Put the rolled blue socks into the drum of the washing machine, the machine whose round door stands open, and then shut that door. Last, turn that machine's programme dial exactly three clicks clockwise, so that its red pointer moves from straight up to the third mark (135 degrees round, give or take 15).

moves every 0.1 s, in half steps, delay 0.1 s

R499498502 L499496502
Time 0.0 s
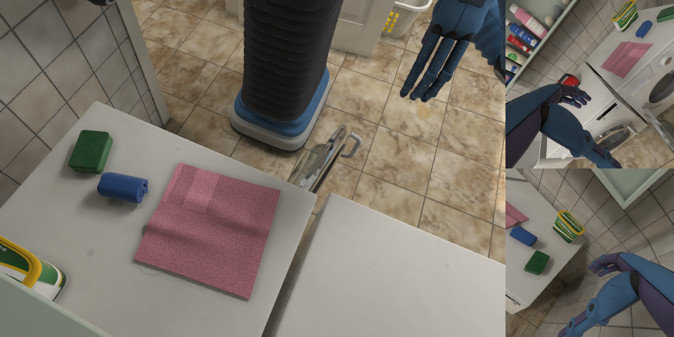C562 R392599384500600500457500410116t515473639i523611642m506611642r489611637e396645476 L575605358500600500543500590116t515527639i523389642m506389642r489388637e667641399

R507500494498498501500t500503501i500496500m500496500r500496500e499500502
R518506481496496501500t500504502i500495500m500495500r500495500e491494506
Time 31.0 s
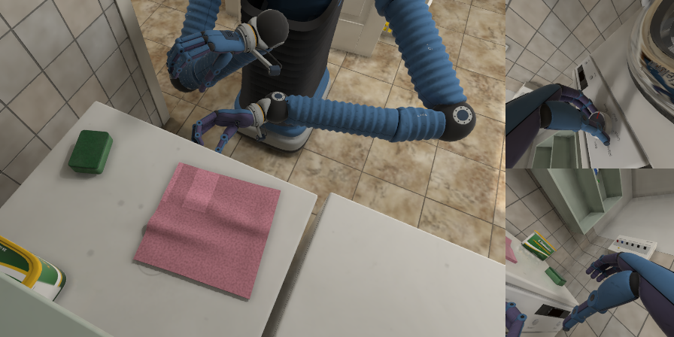C562 R466647387428557460450418472090t515489643i523594642m506594642r490594638e445724463 L475683358457500410589516458044t517489644i523430642m505430642r489434637e640680384

L496494501499502498500
Lt499475501
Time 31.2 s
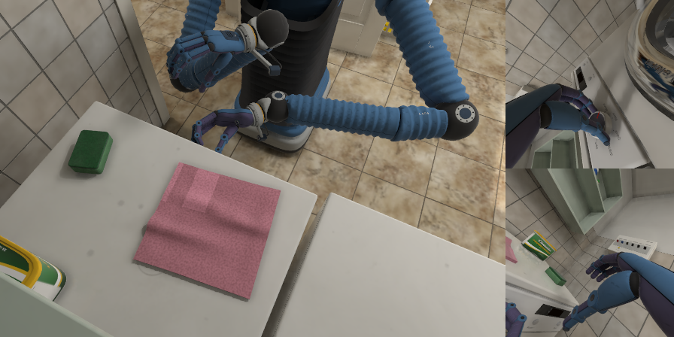C562 R466647387429557460450418472090t515489643i523594642m506594642r490594638e445724463 L475683358457500410589514457044t517489644i523430642m505429642r489434637e641677383

Lt499482502i499509498m501504499
L495492503t500494501i500503500m500502500
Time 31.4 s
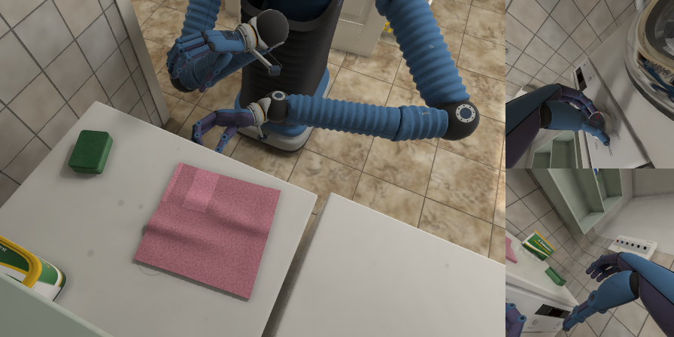C562 R466647387429557460450418472090t515489643i523594642m506594642r490594638e445724463 L475683358457500410589514457044t516489644i523430642m505429642r489434637e641677383

L496492507t501500500i500499500m499500500e497488497
L499494513t501500500m500499500r500499500e498482494
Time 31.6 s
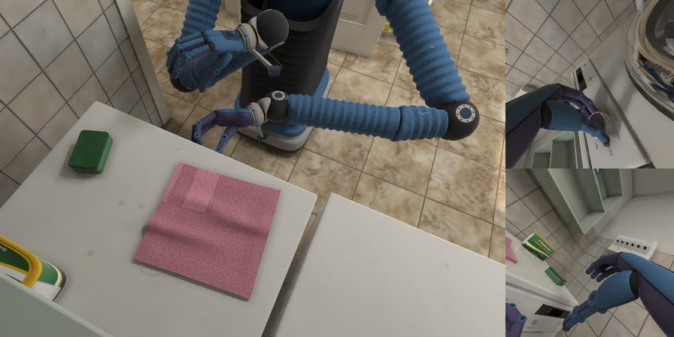C562 R466647387429557460450418472090t515489643i523594642m506594642r490594638e445724463 L475683359457500410589514457046t516491644i523430642m505429642r489434637e640677383

L505494519t501500500i500499500r500498500e503480495
L513498534i500498500m500498500e505480497
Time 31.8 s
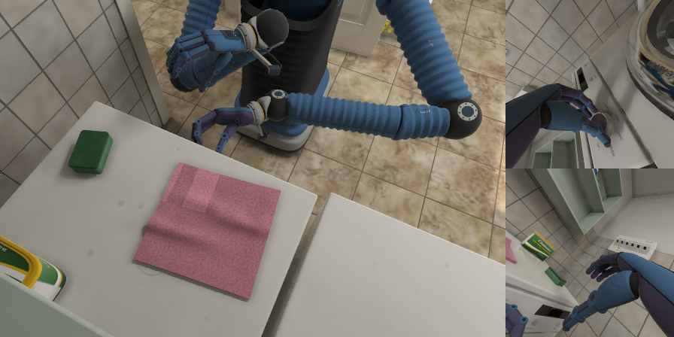C562 R466647387429557460450418472090t515489643i523594642m506594642r490594638e445723463 L476682360456500410589514457047t517491644i523429642m505429642r489433637e640674382

L521496548t500503500i500496500m500496500r500496500e509468496
L529494565t499506499i500492500m500493500r500489500e511454493
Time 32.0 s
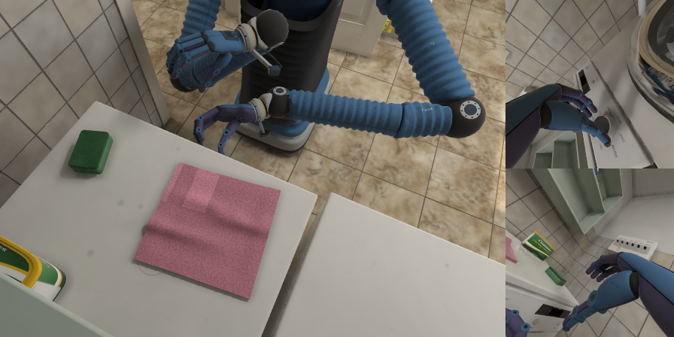C562 R466647387429557460450418472090t515489643i523594642m506594642r490594638e445724463 L477683364456500410589514457048t517491644i523428642m505428642r489432637e641672382

L534496576t498509499i500490500m501490500r500487500e507436488
L534496576t499510498i500489500m501489500r500486500e503434487
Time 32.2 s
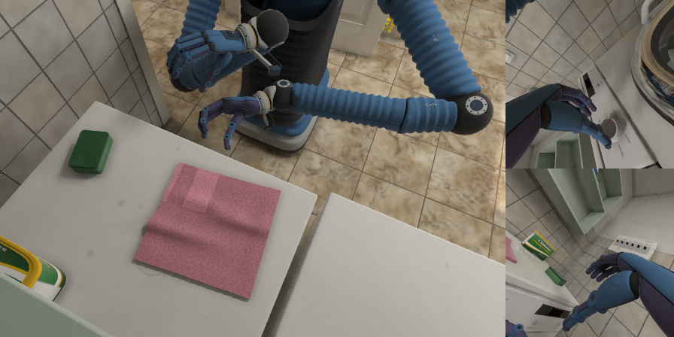C562 R466647387429557460450418472090t515489643i523594642m506594642r490594638e445723463 L481683371456500410589514457057t516495644i523423642m505423642r489425638e642667381

L532496568t499511498i500489500m500489500r500487500e503460495
R499496502 L523496550t499511500i500489500m500490500r500488500
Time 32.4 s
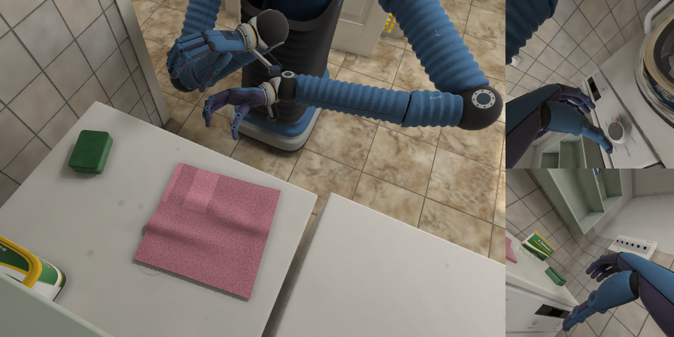C562 R466647387429557460450418472090t515489643i523594642m506594642r490594638e445724463 L484682378456499410589514456071t515502643i523415642m506415642r489416638e643660380

L514496531t499509501m500493500
L504496515
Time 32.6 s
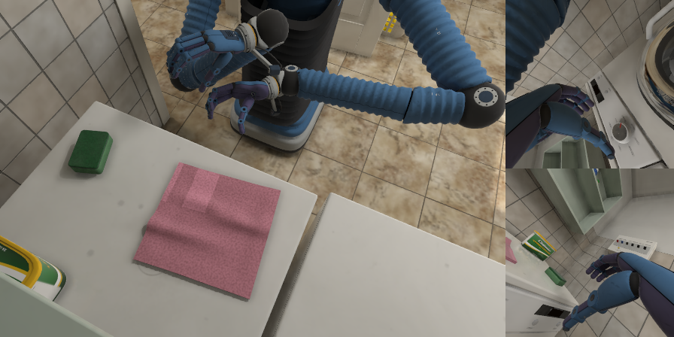C562 R466647387429557460450418472090t515489643i523594642m506594642r490594638e445723463 L487682383456500410589514457085t515508643i523408642m506409642r489408638e643658380

L500496506t500502500
hold
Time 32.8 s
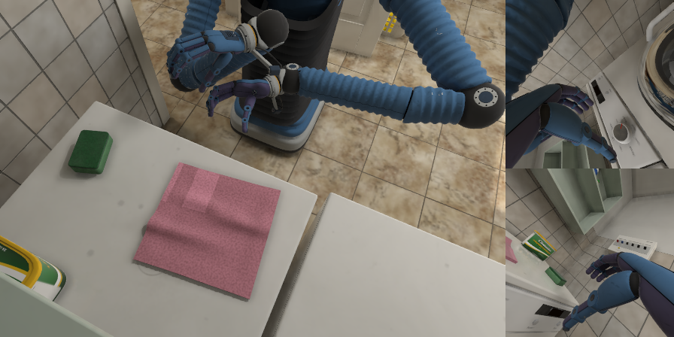C562 R466647387429557460450418472090t515489643i523594642m506594642r490594638e445723463 L487682384456500410589514457090t514512643i523407642m506407642r489406638e644658380

hold
hold
